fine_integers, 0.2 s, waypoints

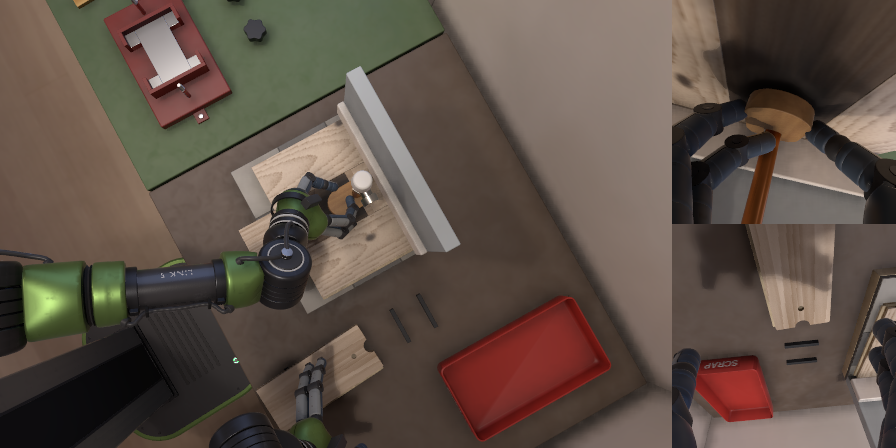R 461 -211 975, 34 2 -94, 4 100 3, 126, tips 0 -75 146, 12 74 147, -12 74 147. L 643 74 891, 64 -4 -77, -11 98 -14, 32, tips 0 25 143, 12 -35 147, -12 -13 142. Base. Camera 586 7 1708, 3 4 -100, 85 -52 1
46080,-21092,97455,633,27920,346,12610,0,-7489,14557,1152,7366,14673,-1152,7366,14673,64339,7366,89091,-1920,24404,-1204,3157,0,2490,14317,1152,-3454,14686,-1152,-1300,14181,0,0,0

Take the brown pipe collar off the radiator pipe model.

45981,-21074,97495,632,27908,348,12610,0,-7483,14560,1152,7360,14675,-1151,7360,14675,62691,7361,90207,-1897,24386,-1207,1164,0,-410,13117,1151,246,13386,-1151,-200,13781,1,12,1
